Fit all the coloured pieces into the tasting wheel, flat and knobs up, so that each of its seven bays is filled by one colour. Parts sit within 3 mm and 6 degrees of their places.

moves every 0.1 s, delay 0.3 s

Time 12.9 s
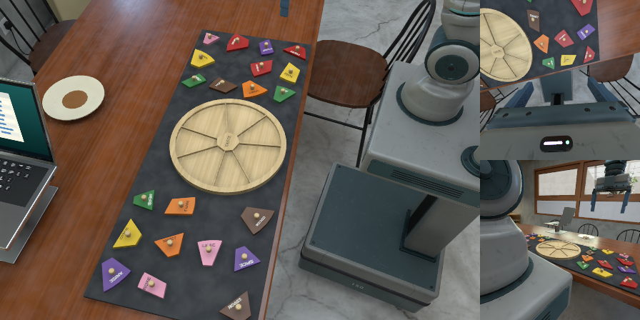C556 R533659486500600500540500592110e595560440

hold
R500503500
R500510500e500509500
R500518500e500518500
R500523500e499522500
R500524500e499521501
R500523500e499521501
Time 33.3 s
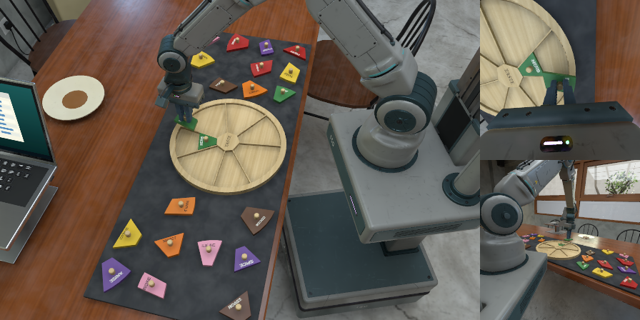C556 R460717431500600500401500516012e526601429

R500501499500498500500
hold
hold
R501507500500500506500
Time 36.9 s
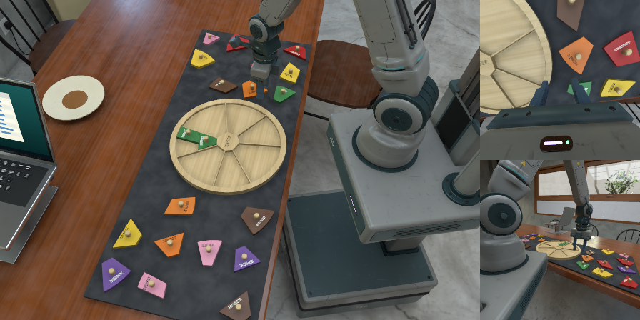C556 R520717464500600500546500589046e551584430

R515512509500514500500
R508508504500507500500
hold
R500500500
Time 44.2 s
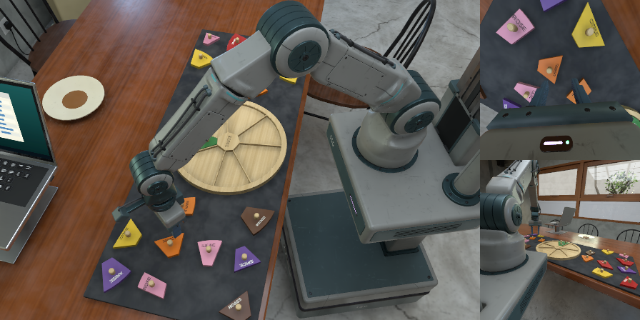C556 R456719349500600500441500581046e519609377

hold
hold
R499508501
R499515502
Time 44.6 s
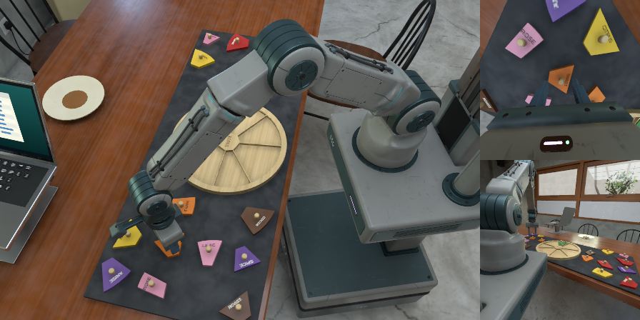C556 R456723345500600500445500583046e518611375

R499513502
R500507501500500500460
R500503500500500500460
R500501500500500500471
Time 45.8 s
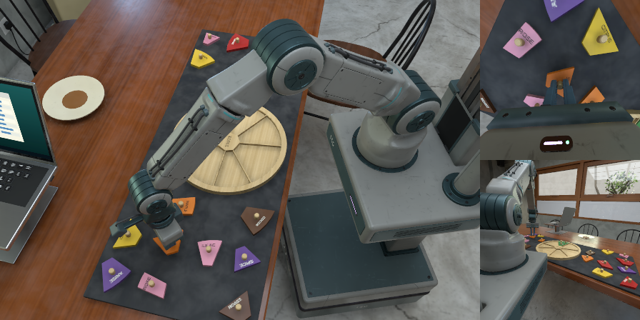C556 R456721347500600500445500584012e519609377

R523492552500511500500
R525496556500513500500
R526498558500513499500
R526498559500513499500
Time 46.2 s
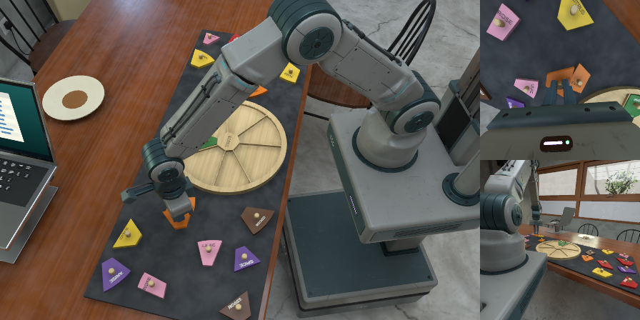C556 R465715368499600500459500591012e526598386

R526499559500513500500
R526500559501513500500
R526500559501513499500
R526501558500512499500
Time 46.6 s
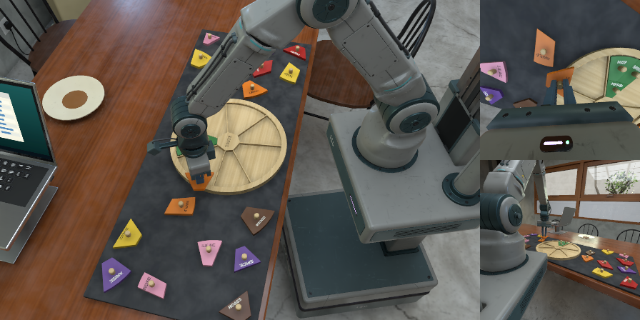C556 R475715391500600500476500597012e533591397

R526502559500512500500
R525502558500513500500
R523503551500512500500
R520505543501509500500
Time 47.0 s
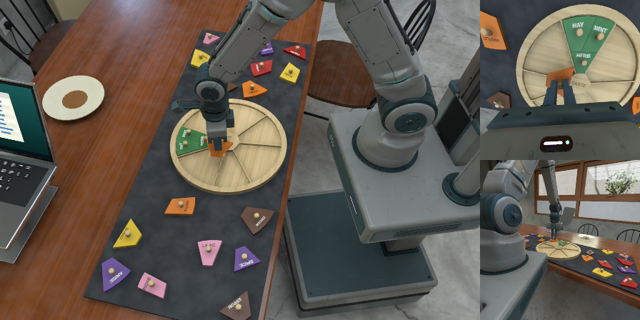C556 R486715416500600500495500600012e538587408

R514506531501506500500
R509506520500504499500
R504504510
R501502503500501500500
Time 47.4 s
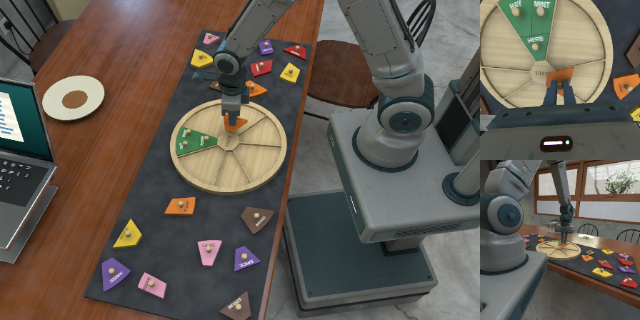C556 R495717435500600500509500600012e541587417

R500500500
hold
R500501500
R501508499
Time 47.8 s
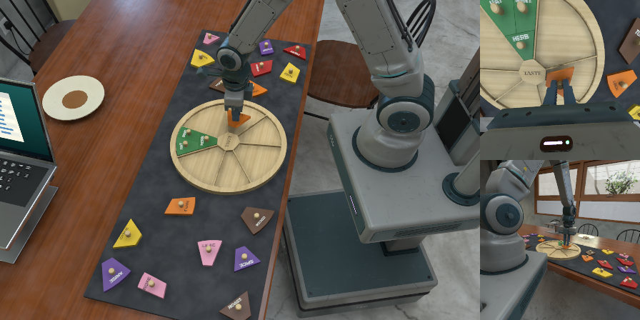C556 R496718438500600500511500599012e540587418

R501514498500501500500
R501515498
R500513498
R499509497
R498505496
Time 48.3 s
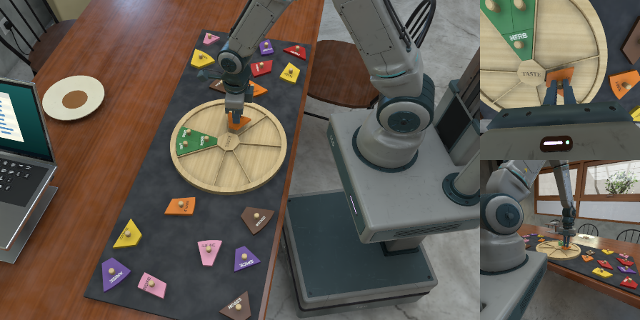C556 R496723437500600500512500599012e537589419

R498502497
R499501498
hold
R499501498500500500514
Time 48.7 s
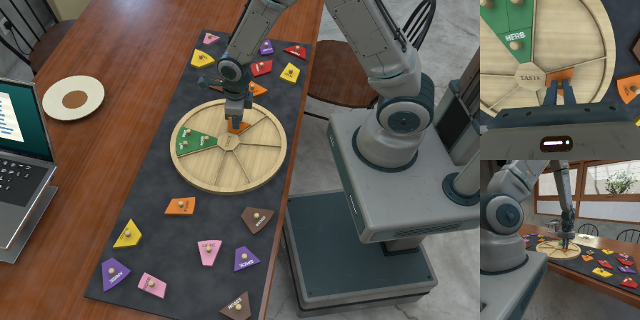C556 R495726436500600500512500599012e535591419

R499501498500500500512
hold
hold
R500498501
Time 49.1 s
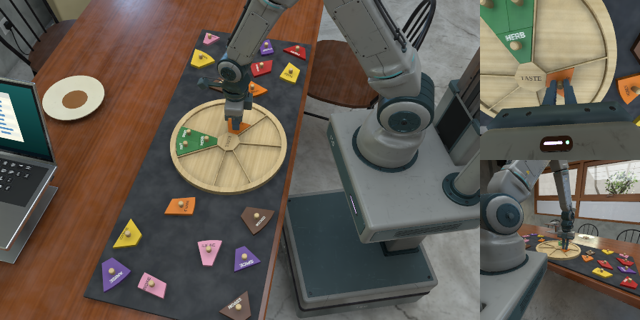C556 R495726436500600500512500599025e534591419

R500489501
R500480499
R496482491500502500500
R490488482500505500508
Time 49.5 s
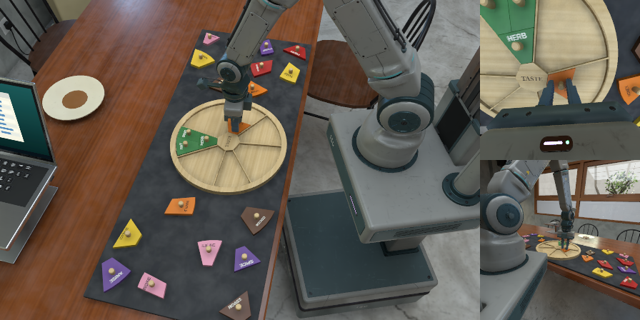C556 R495723436500600500512500599024e536590418

R482492470500508500500
R477493459500511500510
R472496450500514500500
R469498445500515500508
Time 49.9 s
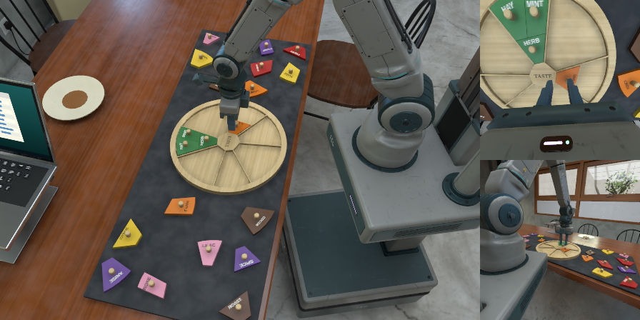C556 R490718426500600500521500598038e538588412

R468499443500515500500
R469500443500515500500
R469502444500515500500
R469503445499515500500
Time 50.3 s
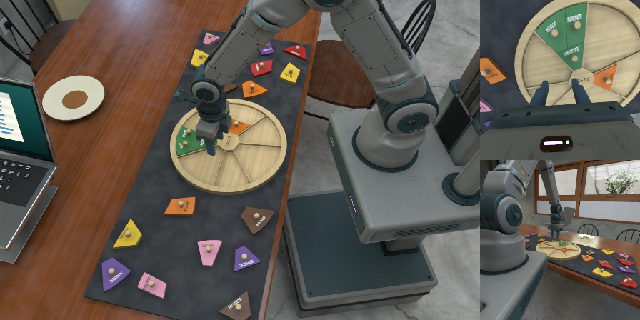C556 R478717405500600500540500592046e533591397

R472505450499513501500
R477508458500511501500
R484512470500508500500
R489513481500505500500
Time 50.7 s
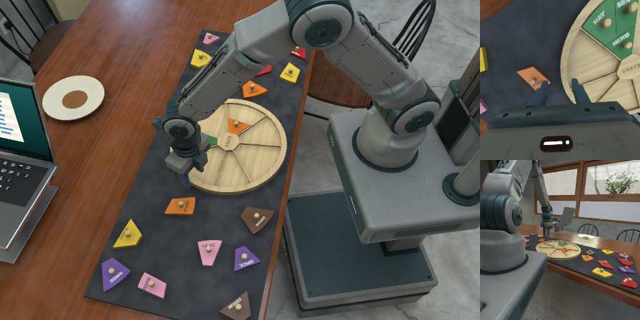C556 R465718381500600500559500581046e527598383

R494508492
R499503498499501501500
R500500500
hold
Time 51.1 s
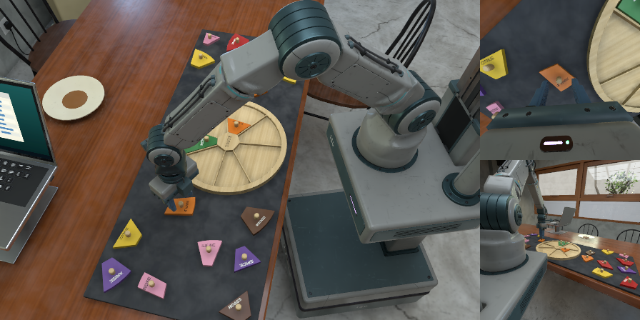C556 R460723372501600501566499576046e523604376

R500501500
R500507501
R499513502
R499513502
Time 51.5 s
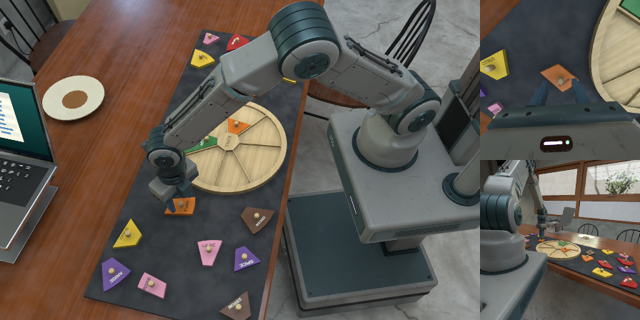C556 R460723372500600500566500575046e523604376

R500508501500500500460
R500502500500500500460
R500500499500500500468
hold
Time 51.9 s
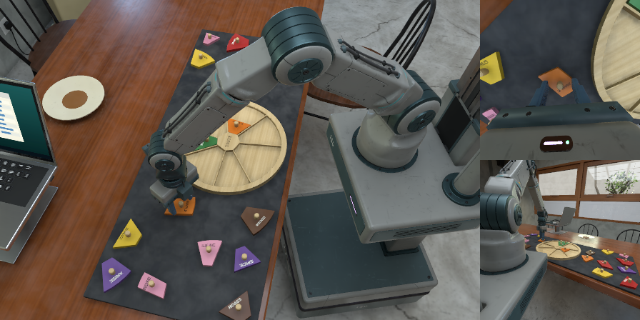C556 R460727372500600500566500575032e521606376

R500499500
R500490500
R501480502500499500500
R504476509500495500500
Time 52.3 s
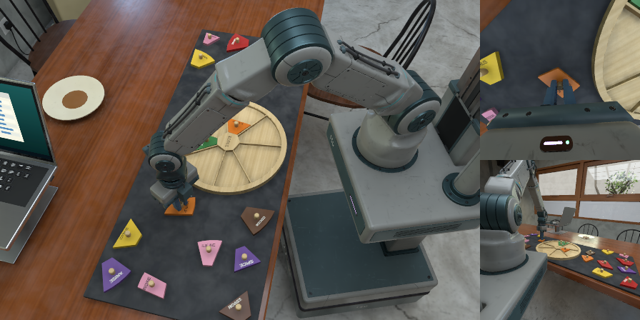C556 R460727372500600500566500575011e521607376

R508479519500490500500
R514483532500482500500
R519487543500476500500
R523492553500471500500
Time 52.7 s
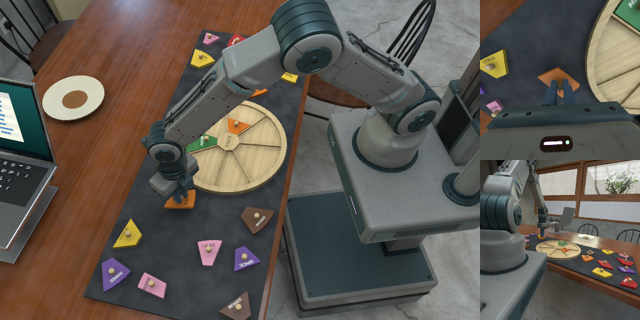C556 R461719376500600500560500580011e525600380

R526496557501468499500
R527498559501467499500
R526499559500467500500
R527499560500467500500
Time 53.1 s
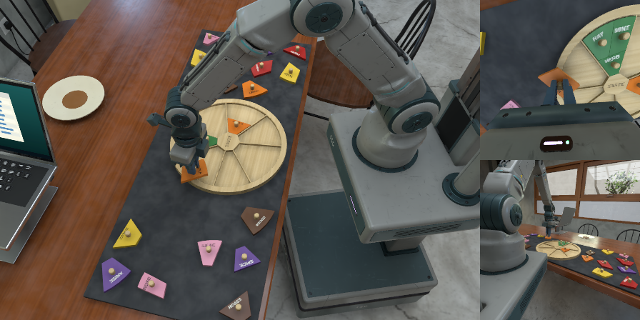C556 R471715398500600500522500598011e531592395

R527500559500467500500
R526502558500467500500
R526503558501467500500
R523504553501471500500
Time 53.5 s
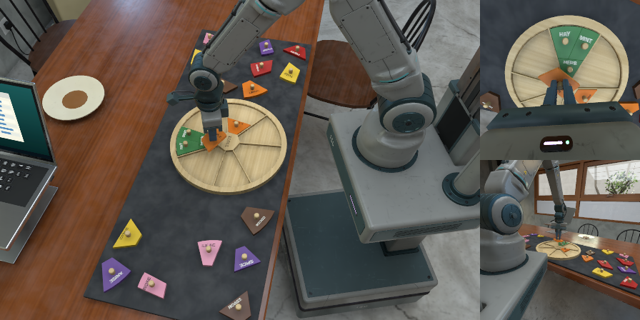C556 R482715424500600500472500596011e537588413

R520505544500475500500
R514506531500482500500
R509506520501489500500
R504504509501494500500
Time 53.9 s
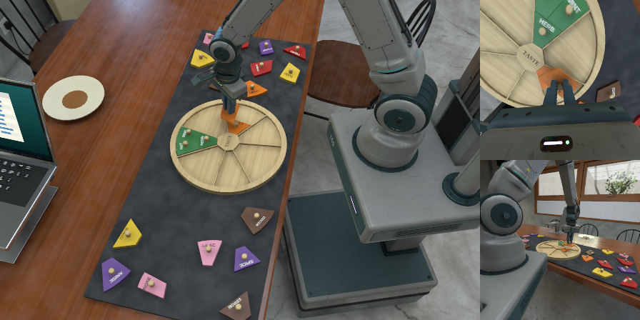C556 R492717447500600500434500575011e542589429

hold
hold
hold
R500507498505500497500
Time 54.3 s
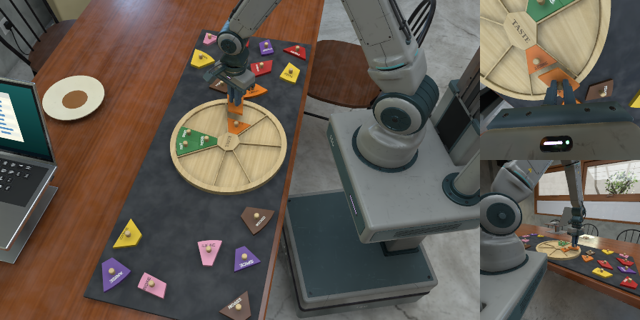C556 R495718452500600500426500567011e543589432

R500513496510500495500
R498513496508500497500
R499510498
R500507498
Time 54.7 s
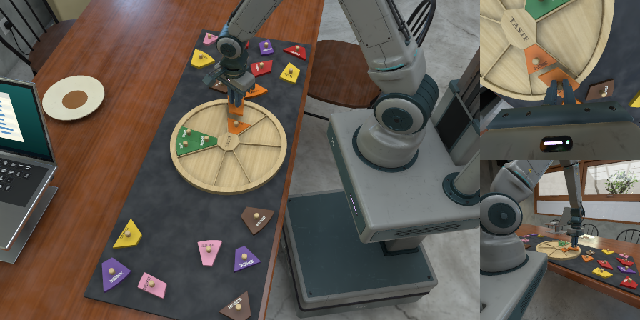C556 R494722451504600509426497567011e539591428

R498504496499500500500
R498505498495500502500
R498507501490500504500
R498505501492500504500
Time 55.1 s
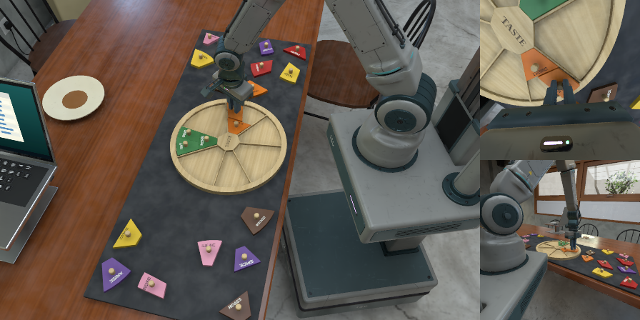C556 R494724450504599510426496567011e535592426

R498501500497500502515
R498501499499500501513
R500501500500500500500
R501500501
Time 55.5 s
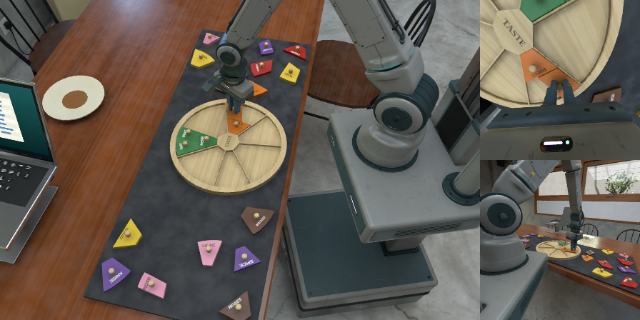C556 R494726450500600500426500567026e538594434

R500498500
R500489500
R500480500500501500500
R502482503500506500500
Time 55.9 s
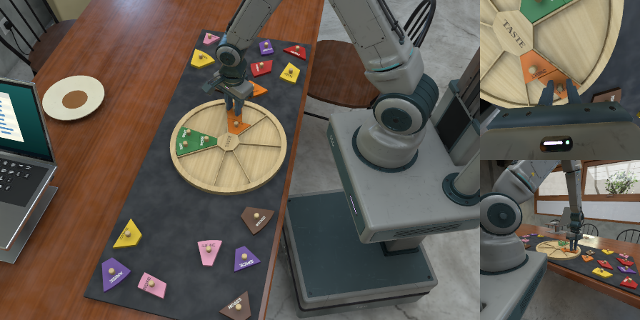C556 R493726450500600500426500567024e538594434

R503489507500513500507
R506494511499522500500
R508495513500530500513
R510497517500537500500
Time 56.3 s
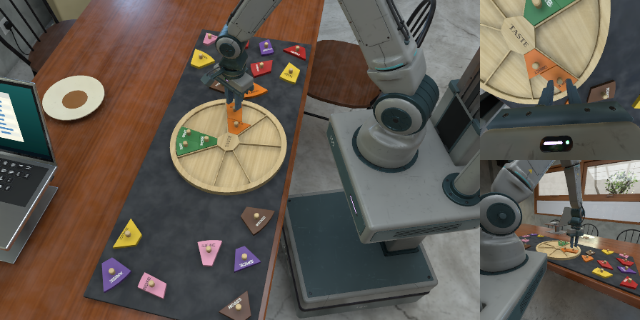C556 R494719452500600500436500577031e542590432

R510498518500540500507
R511499519500541500500
R511500519500542500500
R511500519500542499500
